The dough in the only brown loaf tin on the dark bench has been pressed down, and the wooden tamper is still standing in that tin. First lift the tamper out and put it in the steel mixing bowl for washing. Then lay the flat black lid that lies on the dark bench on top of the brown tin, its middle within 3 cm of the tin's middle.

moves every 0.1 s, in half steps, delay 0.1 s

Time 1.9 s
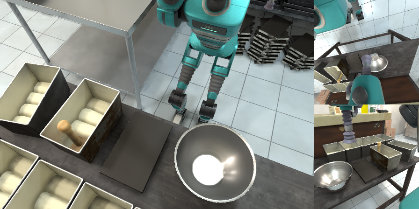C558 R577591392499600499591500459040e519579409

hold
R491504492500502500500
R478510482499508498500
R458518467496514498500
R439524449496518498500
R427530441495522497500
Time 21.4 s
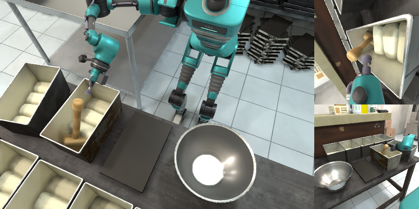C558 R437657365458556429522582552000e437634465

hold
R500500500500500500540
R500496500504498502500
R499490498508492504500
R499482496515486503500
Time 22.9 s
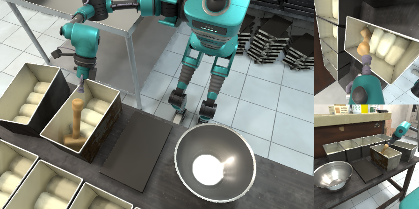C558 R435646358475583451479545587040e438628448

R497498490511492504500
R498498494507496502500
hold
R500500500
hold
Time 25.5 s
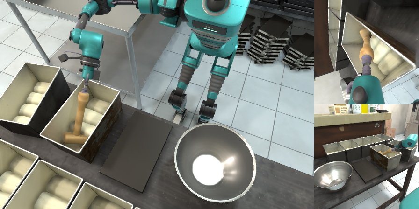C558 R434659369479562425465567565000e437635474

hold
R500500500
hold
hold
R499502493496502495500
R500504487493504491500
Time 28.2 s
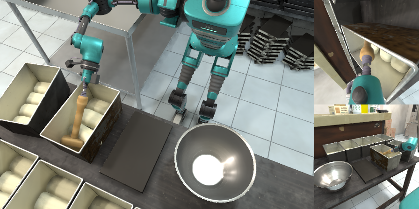C558 R432662366477557421511582556000e437635472

R500500497497514487500
R500500497497512487500
R500502497498512488500
R500502497500512487500
R500500497498512488500
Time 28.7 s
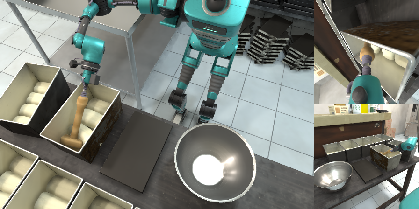C558 R432662366474558423527581552000e437636470

R499500498499508493500
hold
hold
hold
R500502500
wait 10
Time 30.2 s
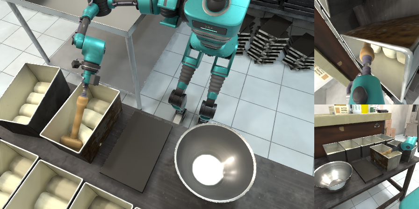C558 R432662366473559424533580550000e437636470

hold
hold
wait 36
R506498495502506499500
R514496492502514496500
R516492488502520496500
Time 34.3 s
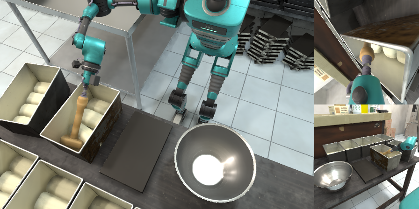C558 R433661365470560426537579549000e437636468

R516490488501522494500
R516490485502522493500
R513488482504520492500
R511486478505520491500
R510486477508520491500
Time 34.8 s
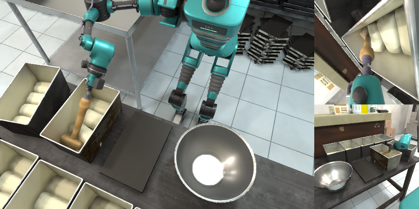C558 R437659360461564434550575543000e437636457

R506486475510516490500
R502484473511514488500
R499482470513512490500
R497482467514510489500
R494484467516510488500
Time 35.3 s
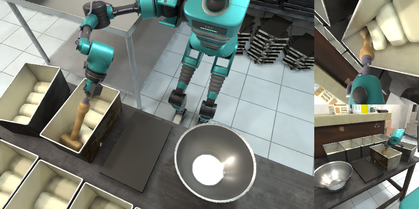C558 R437654352459577451565562544000e440633441

R491486466514508486500
R488486466514506486500
R487488467514506489500
R490490472513506490500
R494492479509504493500
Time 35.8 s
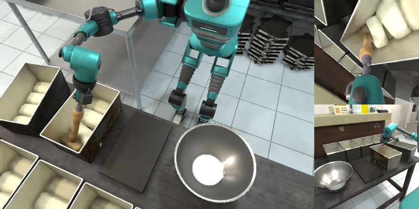C558 R434650342467588466575547547000e446629426

R496496488
hold
hold
R500490500
R500478500
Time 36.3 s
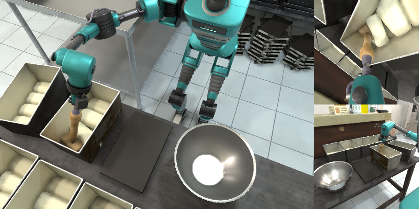C558 R433649341468589468576545548000e448628423

R502474499
R502474499
R500472500
R500478500
R500488500
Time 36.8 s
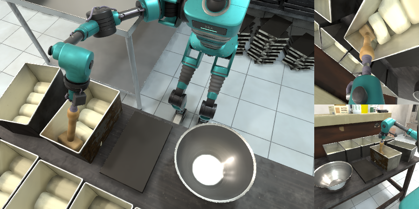C558 R433643341468589468576545548000e449625422

hold
hold
R501480502497500500500
R504458505496498498500
R509432511494496499500
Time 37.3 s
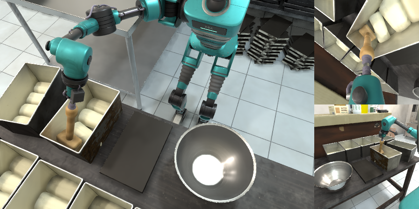C558 R434636342469589466576545548000e449623423

R511410517492496499500
R516400526490492497500
R521400532489488496500
R538410528488486497500
R557424521488482497500
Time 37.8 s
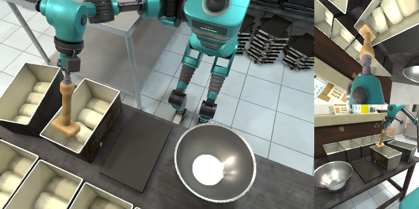C558 R441610349476585454572548551000e449613427

R582450506491478495500e504482505
R600478497492478493500
R608494491493480495500
R608502488493480495500
R608504485493478495500
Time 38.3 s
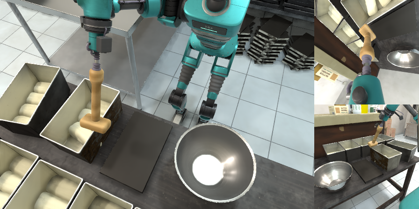C558 R466605348489583445564548560000e451611424

R608506485496478495500
R607508486495478497500
R605512488493478498500
R604516486494478499500
R606518485494478499500
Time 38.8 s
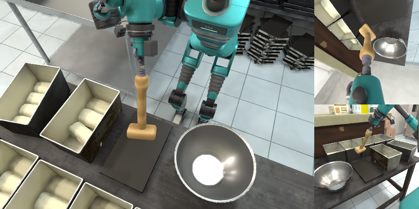C558 R499609344504580440550550571000e458613414

R605518488494478502500
R602520490494476502500
R602522487494476502500
R602524487493478501500
R597536490493480501500
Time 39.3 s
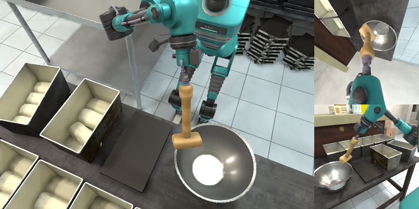C558 R526614341515577439534554577000e469615404

R583556492493482501500
R556578496490486500500
R529592498489492499500
R510590500490498497500e479552506
R501576502493500498500e482542509
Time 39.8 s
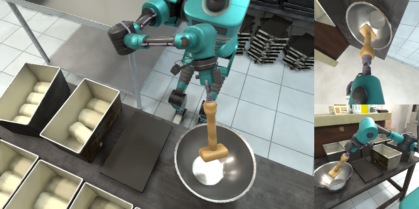C558 R539636340521572434526561575000e471627400

R498554504e488534507
R497534502497500500500e494518505
R498516501
hold
hold
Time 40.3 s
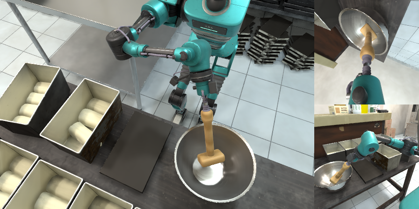C558 R539645341522571433526562574000e469632401

R500498500499500498500
R500502500
R501516502494502499500
R503532500493506501500
R501540502492506499500
R501540504492506499500
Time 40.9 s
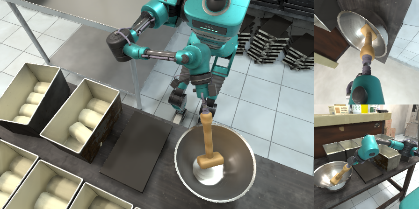C558 R539651341520567429529565570000e468636402

R499534506494504499500
R499524506494502499500
R499518506494500499500e495530507
R499516506496500498500e498534507
R500510503496500498500
